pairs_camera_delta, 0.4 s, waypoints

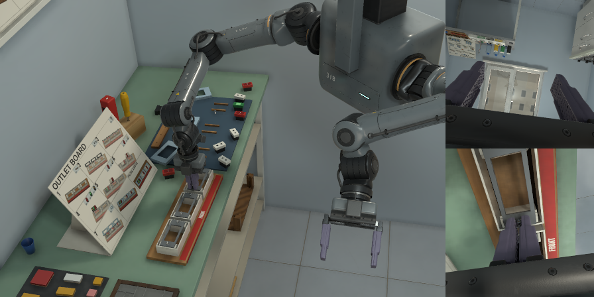R -99 120 2010, 8 78 62, 96 11 -27, 8. L 266 231 1266, -19 92 -34, 96 11 -24, 94. Base. Camera 1403, -7 -78 -62

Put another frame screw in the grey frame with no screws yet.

R: position x=+1 y=+3 z=+2 rotation rx=-0.9 ry=-0.8 rz=+1.1 grip=-8 | L: position x=+0 y=+0 z=+0 | base forward=+0 left=+0 turn_left=+0.0
